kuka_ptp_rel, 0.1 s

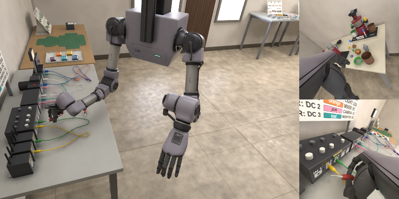R joints 9 2 87 -38 -99 120, 447 -408 86, 29 -14 -95, -49 -87 -2, 2, tips 15 33 108, 22 56 109, 5 45 62, -12 43 56, -28 41 51. L joints 19 13 118 13 -99 6, 521 322 262, 0 0 -100, -100 0 0, 96, tips 15 12 123, 26 -106 124, 5 -106 125, -16 -106 122, -40 -102 103. Torso joints 587. Base. Camera 1026 455 897, -75 -34 -57, -45 89 6

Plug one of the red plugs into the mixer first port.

R: PTP_REL {A1 1.30, A2 -0.31, A3 -2.46, A4 -0.13, A5 -1.08, A6 3.87}
R: GRIP(0.1)
L: PTP_REL {A1 -0.05, A2 0.01, A3 0.05, A4 0.01, A5 -0.01, A6 0.02}
